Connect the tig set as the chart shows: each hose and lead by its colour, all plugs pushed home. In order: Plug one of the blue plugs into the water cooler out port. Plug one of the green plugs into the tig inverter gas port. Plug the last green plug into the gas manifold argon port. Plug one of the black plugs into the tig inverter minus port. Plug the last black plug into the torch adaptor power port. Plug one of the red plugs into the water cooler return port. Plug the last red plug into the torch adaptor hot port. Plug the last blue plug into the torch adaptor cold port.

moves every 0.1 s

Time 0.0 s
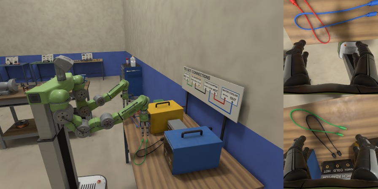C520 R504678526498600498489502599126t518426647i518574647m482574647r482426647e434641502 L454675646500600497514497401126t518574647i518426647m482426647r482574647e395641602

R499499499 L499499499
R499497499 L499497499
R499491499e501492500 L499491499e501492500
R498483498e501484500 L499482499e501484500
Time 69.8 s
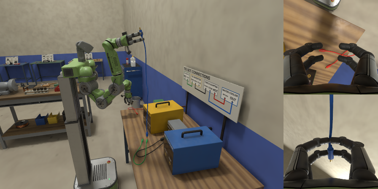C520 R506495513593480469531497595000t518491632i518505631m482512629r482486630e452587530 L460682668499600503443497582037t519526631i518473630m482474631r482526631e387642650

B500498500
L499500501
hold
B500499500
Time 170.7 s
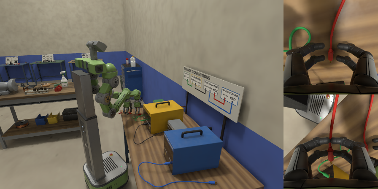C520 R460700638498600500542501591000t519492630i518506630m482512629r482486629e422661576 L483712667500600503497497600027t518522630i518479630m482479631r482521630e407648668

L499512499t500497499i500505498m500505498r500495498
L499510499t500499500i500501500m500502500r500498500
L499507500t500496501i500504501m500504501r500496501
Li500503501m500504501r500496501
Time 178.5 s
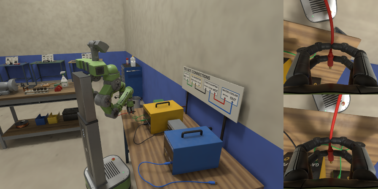C520 R469690622499600498466502594000t519492630i518507630m482512629r482486629e432652558 L443685662499600503455497589000t519508630i518494630m482487629r482513629e371646646

B498491498
B498491498
B498493498
B498494498
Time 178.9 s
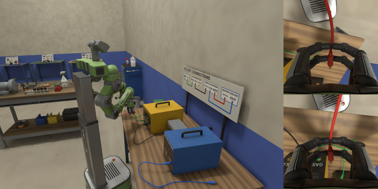C520 R471690617499600498466502594000t519492630i518507630m482512629r482486629e434652555 L445685658499600503456497590000t519508630i518494630m482487629r482513629e373646643

B499495499
B499496500
hold
hold
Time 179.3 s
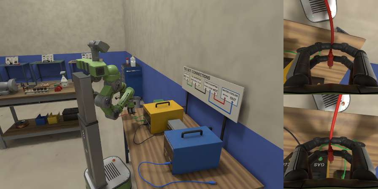C520 R472690616499600498467502594000t519492630i518507630m482512629r482486629e434653553 L446685657499600503456497590000t519508630i518494630m482487629r482513629e373646641

B500498499
B500497499
B499495499
B498494498
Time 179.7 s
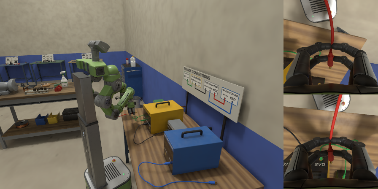C520 R472690615499600497467502594000t519492630i518507630m482512629r482486629e434652552 L446686656499600502456497590000t519508629i518494630m482487629r482513629e374646640

B498492498
B498491498
B498490498
B498490498
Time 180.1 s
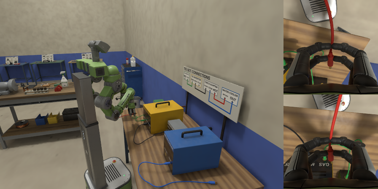C520 R474690611499600498467502595000t519492630i518507630m482512629r482486629e436652548 L448685652499600503457497590000t519508629i518494630m482487629r482513629e376646637

B498490498
B498490498
B498490497
B498490497
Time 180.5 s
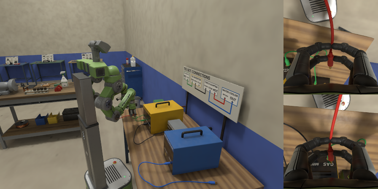C520 R476690606499600498468502595000t519492630i518507630m482512629r482486629e437652544 L450685648499600503457497590000t519508629i518494630m482487629r482513629e378646633

B498491498
B498493499
B498494499
B499495499
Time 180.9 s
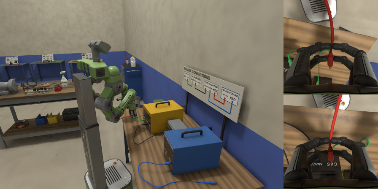C520 R477690602499600498468502595000t519492630i518507630m482512629r482486629e438652541 L452685644499600503458497591000t519508629i518494630m482487629r482513629e379646630

hold
B500499499
B500499499
B500498500
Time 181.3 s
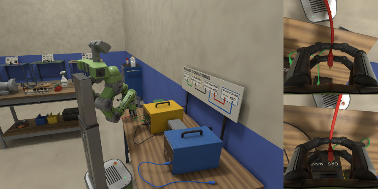C520 R477690602499600498469502595000t519492630i518507630m482512629r482486629e438653540 L452685644499600503458497591000t519508629i518494630m482487629r482513629e380646629

B499496500
B498495499
B498493498
B499492498
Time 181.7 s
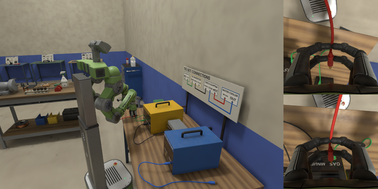C520 R478690599499600498469502595000t519492629i518507630m482512629r482486629e439652538 L453685641499600503458497591000t519508629i518494630m482487629r482513629e381646627

B498491498
B498491498
B498490498
B498490498
